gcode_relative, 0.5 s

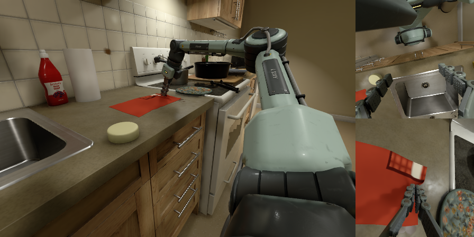R 600 -691 939, 49 -18 -85, -4 -98 18, 2. L 333 -7 1147, 0 0 -100, 0 100 0, 116. Camera 118 -77 1119, 50 -77 -39, -84 -55 0

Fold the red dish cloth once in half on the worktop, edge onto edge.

T1 G91 G1 X0.8 Y24.8 Z4.5 A-19.7 B0.6 C1.0 S0.0
